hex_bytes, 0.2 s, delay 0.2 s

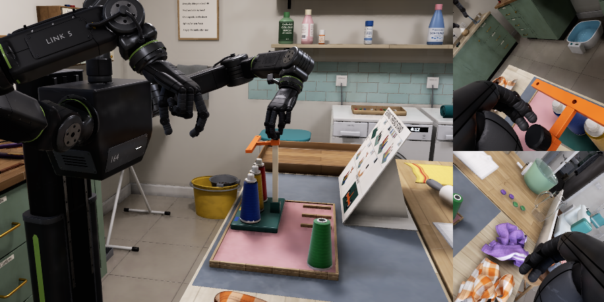R -77 155 754, -2 100 -7, 97 0 -25, 34, tips 13 16 104, 20 63 106, 5 63 105, -8 34 55, -18 33 50. L 132 249 1170, 1 100 0, 52 -1 85, 35, tips 13 -16 104, 20 -63 105, 5 -63 105, -8 -33 55, -18 -33 50. Base. Camera 500, 0 25 97, 100 0 0

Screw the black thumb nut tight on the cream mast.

8097F67F980080080094780080080080080080080080080080080080080080080080F8097FA7FB80A2BE8CD8008008007FC811804800800800800800800800800800800800800
